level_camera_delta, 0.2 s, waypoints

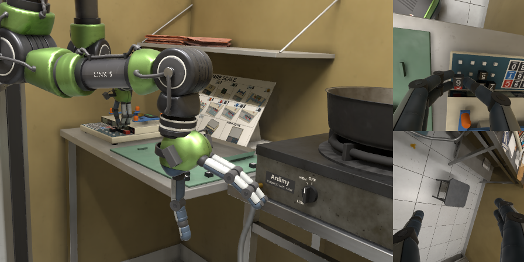R 48 273 626, 53 81 -25, 73 -59 -35, 126, tips 0 -75 146, 12 74 147, -12 74 147. L -282 337 1621, -6 100 6, -64 -9 76, 15, tips 0 17 145, 12 -16 146, -12 -16 146. Base. Camera 423, 1 21 98, 100 -5 0

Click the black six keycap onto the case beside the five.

R500500500500500500500t500500500i500500500m500500500 L480512527502500501485t500494497i500506498m500506498 B500500500
